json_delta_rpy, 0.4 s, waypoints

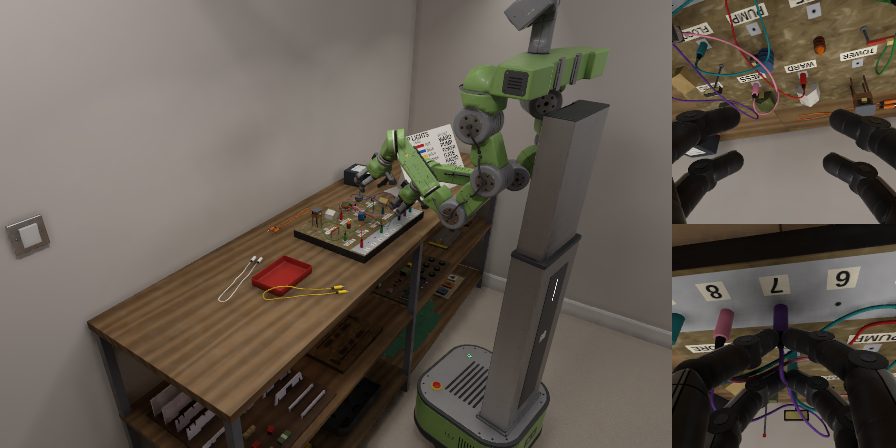R 473 49 79, 56 0 -83, -5 100 -3, 1, tips 18 -11 146, 18 7 145, -18 8 148, -18 -4 148. L 497 201 227, 56 -10 -82, 17 99 0, 60, tips 18 38 139, 18 -38 138, -18 -38 139, -18 38 139. Base. Camera -598 1426 921, 64 -61 -47, -69 -72 0

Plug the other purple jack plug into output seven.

{"right": {"position": {"x": -4.3, "y": -0.6, "z": 2.9}, "rotation": {"roll": -0.1, "pitch": 0.1, "yaw": 0.0}, "grip": 0.63, "thumb": {"thumb_x": 0.0, "thumb_y": -38.5, "thumb_z": 1.1}, "index": {"index_x": 0.0, "index_y": 44.1, "index_z": 1.8}, "middle": {"middle_x": 0.0, "middle_y": 44.2, "middle_z": -0.9}, "ring": {"ring_x": 0.0, "ring_y": -47.3, "ring_z": -0.9}}, "left": {"position": {"x": 1.8, "y": 0.4, "z": -0.8}, "thumb": {"thumb_x": 0.0, "thumb_y": 0.0, "thumb_z": 0.1}, "index": {"index_x": 0.0, "index_y": 0.2, "index_z": -0.3}, "middle": {"middle_x": 0.0, "middle_y": -0.7, "middle_z": -0.2}, "ring": {"ring_x": 0.0, "ring_y": 0.1, "ring_z": -0.3}}, "base": {"forward": 0.1, "left": 0.0, "turn_left": 0.0}}
